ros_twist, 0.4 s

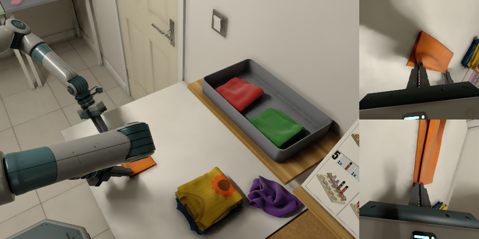R 520 -74 31, 72 1 -69, 69 0 72, 3. L 524 142 35, 14 -54 -83, 53 -67 52, 3. Base. Camera 304 -800 1115, 37 58 -73, 84 -54 0

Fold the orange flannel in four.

right_twist: {linear: {x: -0.009, y: -0.002, z: 0.009}, angular: {x: -0.01, y: 0.07, z: 0.00}}
right_gripper: {position: 0.014}
left_twist: {linear: {x: -0.007, y: 0.007, z: 0.006}, angular: {x: 0.01, y: 0.01, z: 0.01}}
left_gripper: {position: 0.014}
cmd_vel: {linear: {x: 0.000, y: 0.000}, angular: {z: 0.000}}
